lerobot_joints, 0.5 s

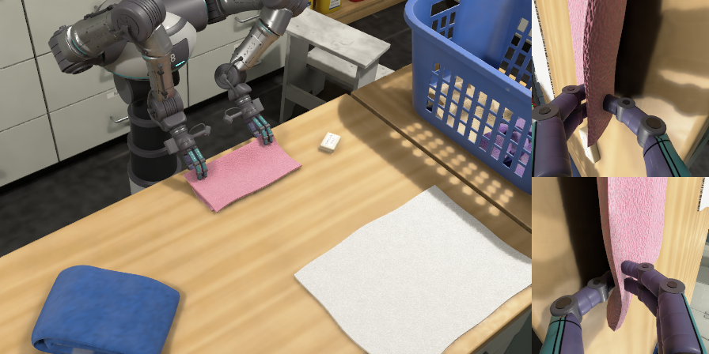R joints 137 -17 22 131 31 48 -6, 354 -76 22, 77 0 -64, 64 0 77, 2, tips 0 -7 95, 8 6 97, -8 6 97. L joints 122 17 35 136 -150 -69 141, 346 106 21, 77 0 -64, -64 0 -77, 2, tips 0 -9 92, 8 -22 97, -8 -21 96. Torso joints 299. Camera 1234 -649 1076, -53 46 -71, 61 79 5
{"right_j1.pos": 137.5, "right_j2.pos": -16.8, "right_j3.pos": 22.0, "right_j4.pos": 131.0, "right_j5.pos": 31.2, "right_j6.pos": 48.3, "right_j7.pos": -6.0, "right_grip.pos": 2, "right_thumb_x.pos": 0.0, "right_thumb_y.pos": -7.1, "right_thumb_z.pos": 95.0, "right_index_x.pos": 7.6, "right_index_y.pos": 5.7, "right_index_z.pos": 96.6, "right_middle_x.pos": -7.6, "right_middle_y.pos": 5.8, "right_middle_z.pos": 96.9, "left_j1.pos": 122.3, "left_j2.pos": 17.1, "left_j3.pos": 34.6, "left_j4.pos": 136.2, "left_j5.pos": -149.7, "left_j6.pos": -68.7, "left_j7.pos": 140.6, "left_grip.pos": 2, "left_thumb_x.pos": 0.0, "left_thumb_y.pos": -8.7, "left_thumb_z.pos": 92.1, "left_index_x.pos": 7.6, "left_index_y.pos": -22.1, "left_index_z.pos": 96.9, "left_middle_x.pos": -7.6, "left_middle_y.pos": -21.0, "left_middle_z.pos": 96.4, "t1.pos": 299.0}

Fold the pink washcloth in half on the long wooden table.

{"right_j1.pos": 134.4, "right_j2.pos": -16.2, "right_j3.pos": 24.2, "right_j4.pos": 134.1, "right_j5.pos": 31.7, "right_j6.pos": 57.6, "right_j7.pos": -5.9, "right_grip.pos": 0, "right_thumb_x.pos": 0.0, "right_thumb_y.pos": 16.2, "right_thumb_z.pos": 78.8, "right_index_x.pos": 7.6, "right_index_y.pos": -14.2, "right_index_z.pos": 84.2, "right_middle_x.pos": -7.6, "right_middle_y.pos": -15.2, "right_middle_z.pos": 83.9, "left_j1.pos": 119.6, "left_j2.pos": 16.1, "left_j3.pos": 34.2, "left_j4.pos": 139.4, "left_j5.pos": -154.0, "left_j6.pos": -75.7, "left_j7.pos": 144.7, "left_grip.pos": 0, "left_thumb_x.pos": 0.0, "left_thumb_y.pos": -24.3, "left_thumb_z.pos": 77.5, "left_index_x.pos": 7.6, "left_index_y.pos": -0.1, "left_index_z.pos": 89.2, "left_middle_x.pos": -7.6, "left_middle_y.pos": -2.2, "left_middle_z.pos": 90.7, "t1.pos": 299.4}
